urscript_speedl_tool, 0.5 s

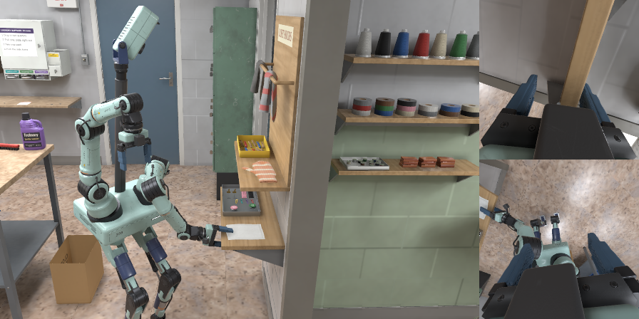R -368 530 1304, 0 100 0, -67 0 -74, 94. L -28 1043 1617, 94 26 21, 25 -97 5, 73. Camera 1712, 1 36 93, 100 -3 0

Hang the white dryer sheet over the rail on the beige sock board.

speedl(in_tool([0.000, 0.000, 0.000, 0.00, 0.00, 0.00]), a=5) # right
rq_move(0) # right
speedl(in_tool([0.013, -0.020, -0.073, 0.00, 0.00, 0.00]), a=5) # left
rq_move(59) # left
